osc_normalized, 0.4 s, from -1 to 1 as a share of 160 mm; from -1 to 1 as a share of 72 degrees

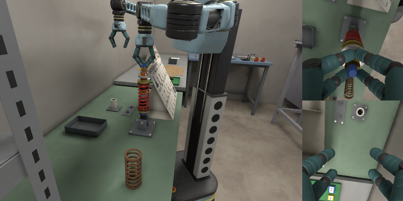R 397 -264 399, 0 0 -100, 94 -33 0, 50, tips 19 -33 131, 19 33 131, -19 33 131, -19 -33 131. L 334 70 349, 0 0 -100, -95 31 0, 0, tips 19 8 127, 19 -3 125, -19 -13 129, -19 13 129. Base. Camera 550 828 511, -29 -87 -40, -95 31 3

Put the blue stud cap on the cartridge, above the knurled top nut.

[-0.001, -0.002, 0.000, 0.000, 0.000, 0.000, 0.10, 0.000, 0.000, 0.000, 0.000, 0.000, 0.000, 0.000, 0.000, 0.000, 0.000, 0.000, 0.000, 0.001, 0.001, -0.002, 0.000, 0.000, 0.000, 0.43, 0.000, 0.120, 0.035, 0.000, -0.161, 0.054, 0.000, -0.182, 0.065, 0.000, 0.190, 0.065, 0.000, 0.000, 0.000]
